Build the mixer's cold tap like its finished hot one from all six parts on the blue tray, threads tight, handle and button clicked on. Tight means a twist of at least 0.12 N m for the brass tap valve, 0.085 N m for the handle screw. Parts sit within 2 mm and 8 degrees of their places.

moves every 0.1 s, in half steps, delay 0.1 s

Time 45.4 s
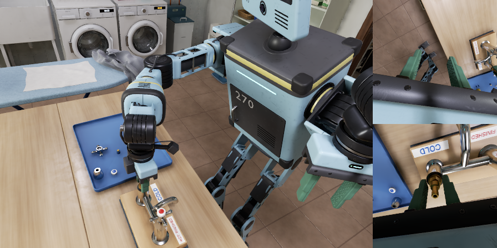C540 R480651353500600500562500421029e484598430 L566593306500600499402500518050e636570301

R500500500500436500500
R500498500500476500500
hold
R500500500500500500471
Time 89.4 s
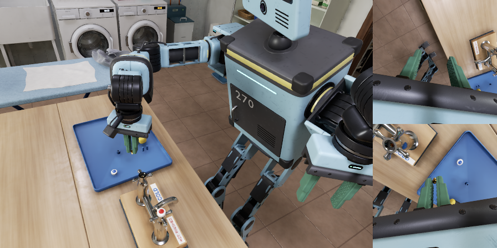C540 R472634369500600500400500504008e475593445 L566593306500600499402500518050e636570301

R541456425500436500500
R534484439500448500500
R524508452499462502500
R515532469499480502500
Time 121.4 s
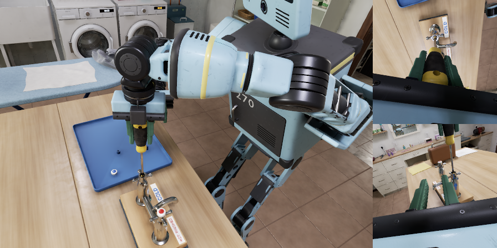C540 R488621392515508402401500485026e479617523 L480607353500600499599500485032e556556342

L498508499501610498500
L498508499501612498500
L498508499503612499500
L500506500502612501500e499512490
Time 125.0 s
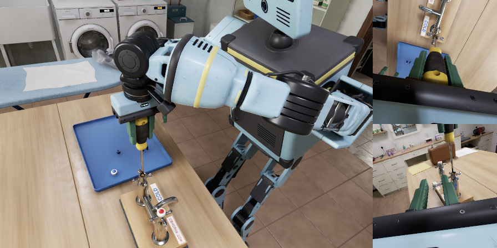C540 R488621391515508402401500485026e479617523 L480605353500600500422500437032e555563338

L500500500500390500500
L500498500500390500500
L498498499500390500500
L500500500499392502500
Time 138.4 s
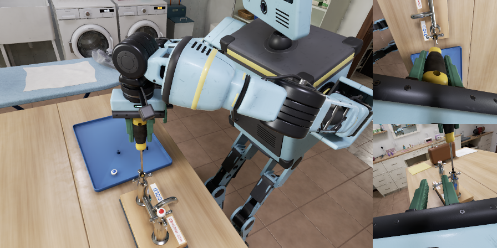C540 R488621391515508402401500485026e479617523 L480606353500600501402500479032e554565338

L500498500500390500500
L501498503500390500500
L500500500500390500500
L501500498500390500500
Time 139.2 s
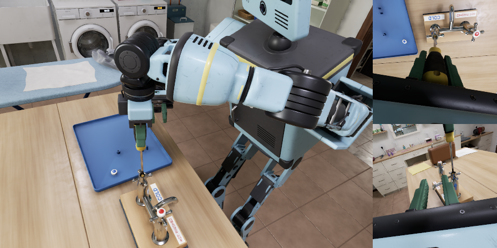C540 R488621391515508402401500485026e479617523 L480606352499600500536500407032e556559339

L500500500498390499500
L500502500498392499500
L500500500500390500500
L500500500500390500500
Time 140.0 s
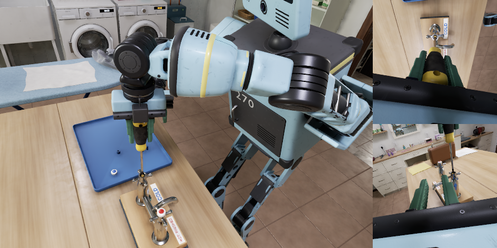C540 R488621391515508401401500485026e479617523 L480605353500600499596500529032e556554344

hold
hold
hold
L502502501
L502504501
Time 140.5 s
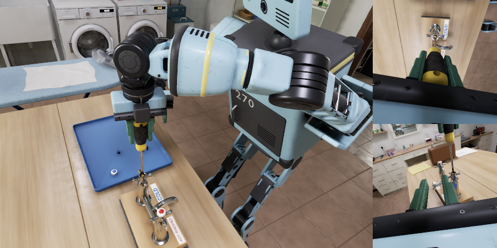C540 R488621391515508402401500485026e479617523 L480606353500600500595500531032e556554343

L500506500
L500506500
L500508500
L500508500
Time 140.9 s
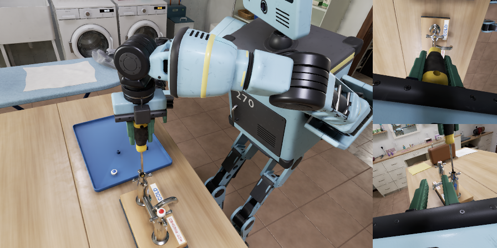C540 R488621391515508402401500485026e479617523 L480607353500600500595500531032e556554343

L500508500
L499510502
hold
L497510501500500500500
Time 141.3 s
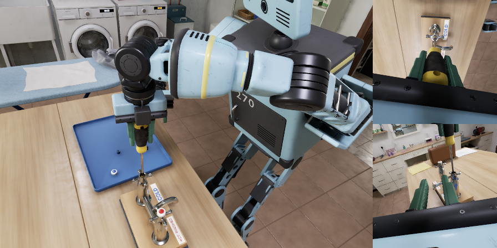C540 R489621392515508402401500485026e479617523 L480608353500600499595500531032e556554343

hold
hold
L500510500500532500500
L500510500500564500500
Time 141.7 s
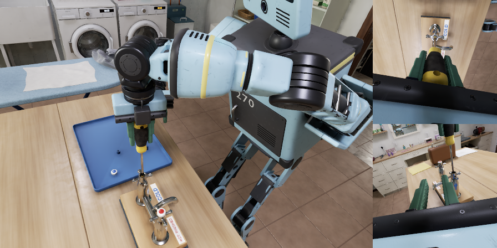C540 R488621392515508402401500485026e479617523 L480608353500600499597500523032e556555343

L498508499500578500500
L498508499501578498500
L498508499500572500500
L498508499500562500500
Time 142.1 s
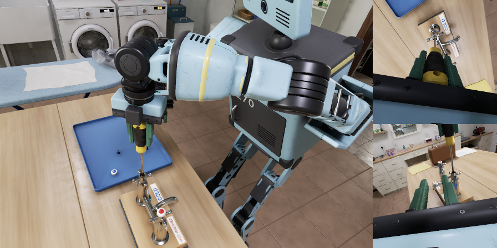C540 R488621392515508402401500485026e479617523 L480608353500600499595500468032e556557341

L498508499500550500500
L498508499500542500500
L498508499500536500500
L498508499500530500500
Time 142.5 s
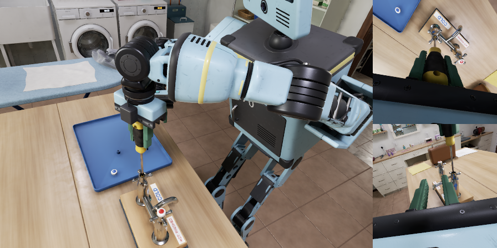C540 R488621392515508402401500485026e479617523 L480608353500600499580500440032e556558340

L498508499500528500500
L498508499500530500500
L500508500500530500500
L500506500500528500500
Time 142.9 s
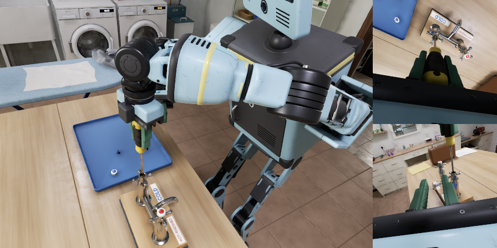C540 R488621392515508402401500485026e479617523 L480608353499600499565499424032e556559339

L500506500500528500500
L498506499501528498500
L498506499503522499500
L500506500500514500500
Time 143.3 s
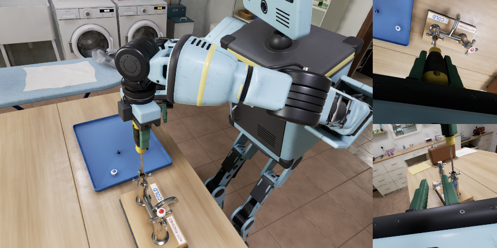C540 R488621392515508402401500485026e479617523 L480608353500600499550500414032e556560339

L500506500500512500500
L498506499500510500500
L498506499500510500500
L500500500500498500500
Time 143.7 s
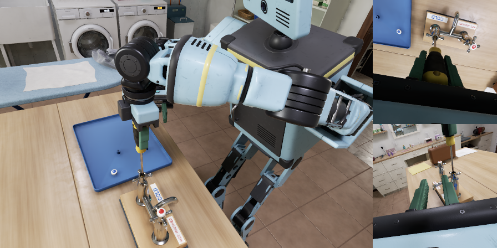C540 R488621392515508402401500485026e479617523 L480608353499600499544500410032e556560339

hold
hold
hold
hold
L498496499500492500500
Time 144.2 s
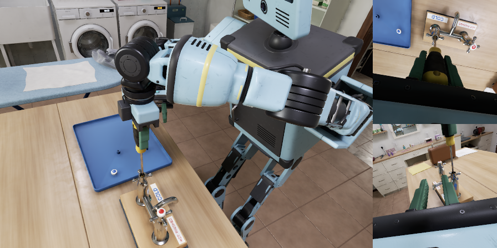C540 R488621391515508402401500485026e479617523 L480608353499600499546500411032e556560338

L498494499500486500500
L499490502500490500500
L501488503500496500500
hold
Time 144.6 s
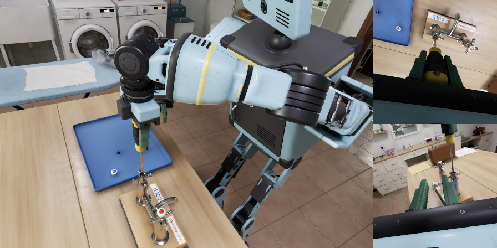C540 R488621391515508402401500485026e479617523 L480606353500600499552500415032e556559339

hold
L500500500
hold
L500494500
L503474506
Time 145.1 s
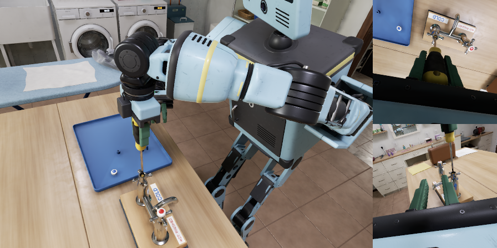C540 R488621391515508402401500485026e479617523 L480605353500600499552500415032e556559340

L507456517500496500500
L510460531500478500500
L512480541500458500500
L513498543500444500500
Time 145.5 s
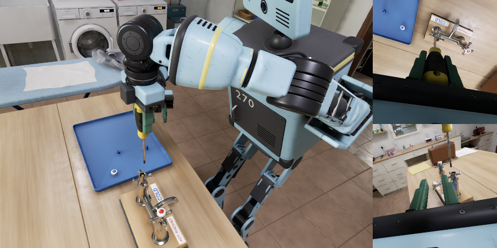C540 R488621391515508402401500485026e479617523 L482598359499600499565500424032e557555342

L514508544500436500500
L516514550500432500500
L520518554500432500500
L520522554500432500500e507476515
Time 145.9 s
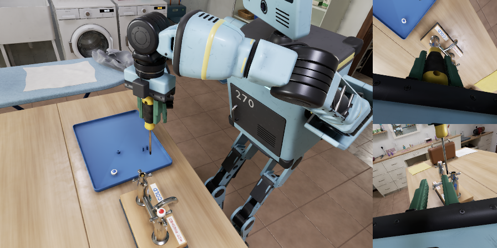C540 R488621391515508402401500485026e479617523 L485601369500600499593500464032e558551344

L520524552500432500500e506478519
L514522549500434500500e502482522
L509526542500442500500e498490520
L509524534502464501500e500492516
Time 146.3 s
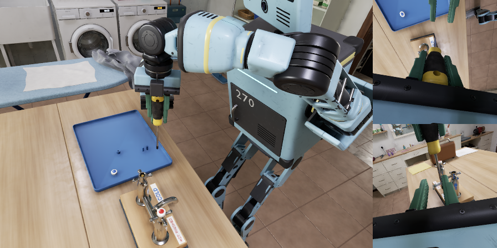C540 R488621391515508401401500485026e479617523 L488606380500600498599500510032e559547349

L510530528e498500508
L507518515500498500500e497502501
hold
L501504498
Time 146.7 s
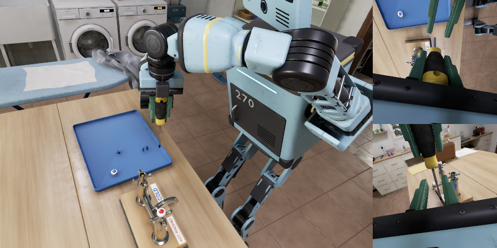C540 R488621391515508402401500485026e479617523 L490610384500600499599500516032e558547350

hold
hold
hold
R504500484e493506485
R506502469e488520468
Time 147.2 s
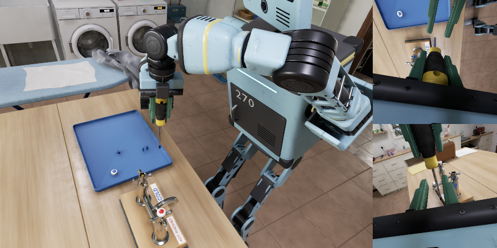C540 R488621391515508402401500485026e479617523 L490610383500600499599500516032e558547349

R504504463e491528463
R502504467
R505502473
R505504478
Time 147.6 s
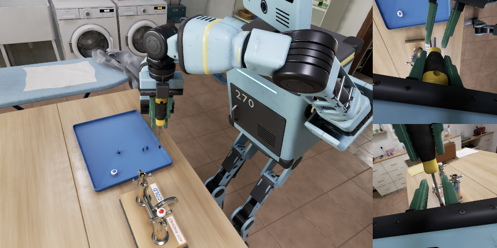C540 R489621384516508402401500484026e477622516 L490610383500600499599500516032e558547349

R502502488
R500500496
hold
R500500500500500500474
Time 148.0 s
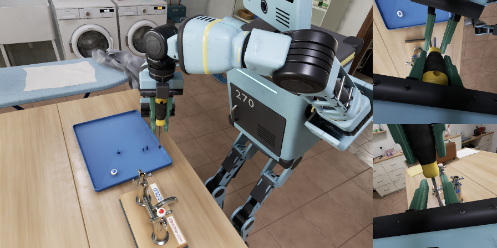C540 R490622381515508402401500485026e477625512 L490610383500600499599500516032e558547349

hold
hold
hold
hold
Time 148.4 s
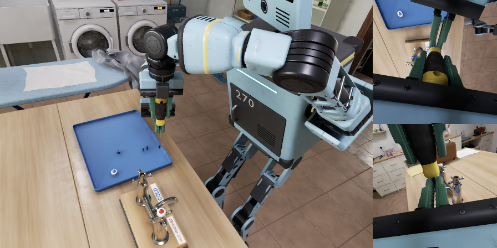C540 R490622381515508402401500485005e477625512 L490610383500600499599500516032e558547349

hold
L500500500500500500520
hold
hold
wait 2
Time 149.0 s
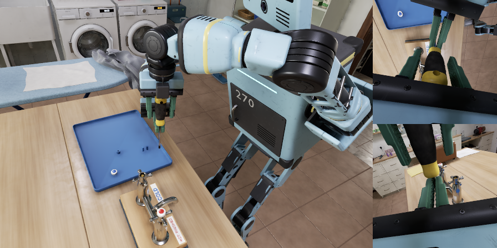C540 R490622381515508402401500485005e477625512 L490610383500600499599500516052e558547349

hold
L500488500
L500464500
L503436499
L503414499
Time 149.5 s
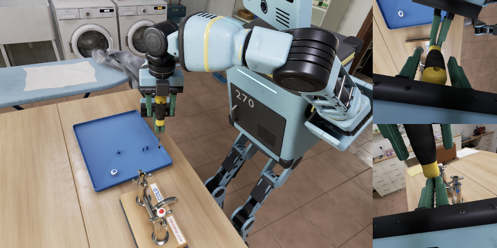C540 R490622381515508402401500485005e477625512 L490605383500600499599500516052e559545350

L508408493
L515412485
R494508511507500504500 L532430470
R484524530520500509500 L555458450
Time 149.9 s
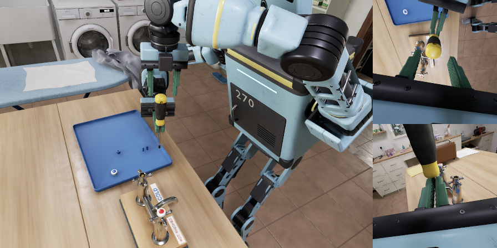C540 R490622382515508402401500484005e477624513 L492586381500600499599501516052e564539351

R472540551533498514500 L569484433
R463556571547498519500 L572500423
R457562586555496524500 L573510421e568506418
R454564593558492523500 L574514424e568514421
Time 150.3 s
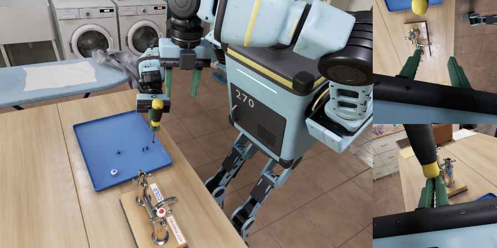C540 R483632394513537408402493483005e478612523 L507583366499600499599501516052e579537335

R452564592558490523500 L573516426
R449564588559490521500 L575516425e572524430
R450564587560490519500 L575516425e571538429
R450562587562488520500 L574514424
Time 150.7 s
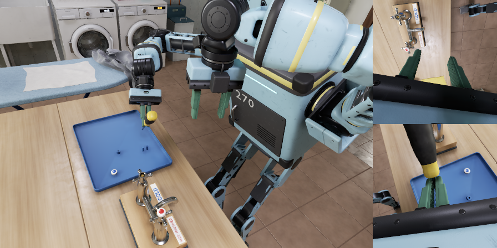C540 R473645413510573433405487471005e478607527 L523587350499600499599501516052e595542319

R452560588560486519500 L573512426
R453556590561486518500e488490480 L573508426
R457552586560486515500e485492473 L573508426
R463546576560486512500 L574506424
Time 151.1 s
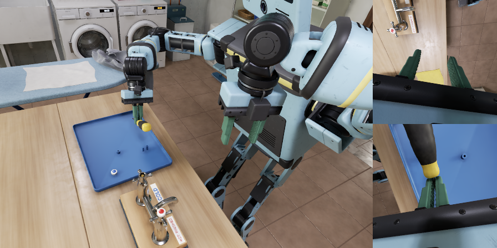C540 R463657433504596471411491456005e476605523 L538589334499600499599501516052e613549309

R471548566550488509500 L575512422
R473546554528494506500 L574512424
R482548538 L572516428
R491544520502500501500 L570514431
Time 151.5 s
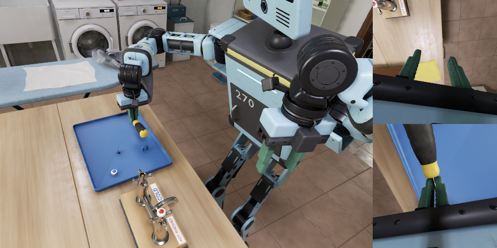C540 R457668446500600500414500449005e475607521 L554591318499600499599501516052e629559304

R497532505 L560512440
L546510454
L526506473
L510502490
